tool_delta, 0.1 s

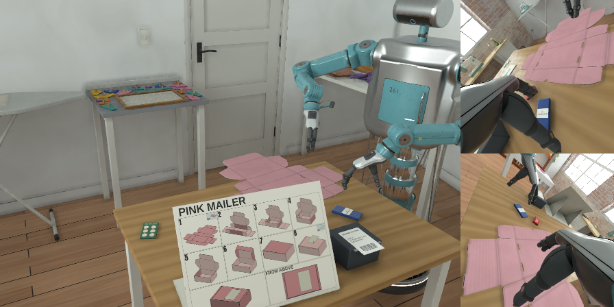R 350 663 1608, 0 100 0, -22 0 -97, 96, tips 15 -12 123, 21 106 124, 4 106 125. L 478 697 1310, 3 100 1, 100 -3 -2, 96, tips 15 12 123, 21 -106 124, 4 -106 125. Base. Camera 801, 1 41 91, 100 -1 0

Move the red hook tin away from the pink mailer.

R500500500t500500500i500500500m500500500 L463499488503498493500
